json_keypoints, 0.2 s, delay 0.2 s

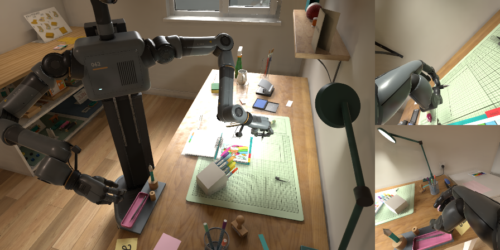R 541 -76 189, -28 65 -71, 91 41 1, 30, tips 16 23 123, 26 70 125, 6 70 124, -13 40 67. L 368 611 102, -18 37 -91, -38 -88 -28, 0, tips 17 -35 107, 24 -53 110, 6 -45 63, -13 -40 58. Base. Camera 1155 15 863, -78 22 -59, 30 95 -5
{"right": {"points": [574.8, -153.0, 274.6, 518.1, -85.9, 189.1, 563.8, -65.1, 189.8], "thumb": [16.5, 23.3, 123.3], "index": [25.6, 69.9, 124.6], "middle": [5.6, 70.2, 124.3], "ring": [-13.1, 40.0, 66.7]}, "left": {"points": [389.5, 567.2, 211.9, 364.4, 602.4, 99.6, 372.1, 620.0, 105.1], "thumb": [16.8, -35.3, 107.4], "index": [24.5, -53.4, 109.5], "middle": [5.6, -45.0, 62.9], "ring": [-13.3, -40.1, 57.6]}, "base": [0.0, 0.0, 0.000]}

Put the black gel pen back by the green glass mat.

{"right": {"points": [574.9, -153.1, 274.6, 518.1, -86.0, 189.2, 563.9, -65.1, 189.9], "thumb": [16.4, 23.4, 123.3], "index": [25.7, 70.5, 124.3], "ring": [-13.2, 39.9, 66.8]}, "left": {"points": [394.7, 622.6, 207.2, 379.3, 637.9, 88.8, 377.2, 657.3, 93.3], "thumb": [18.4, -41.4, 104.6], "index": [24.5, -46.2, 105.0], "middle": [5.6, -45.0, 62.8], "ring": [-13.4, -40.1, 57.7]}}
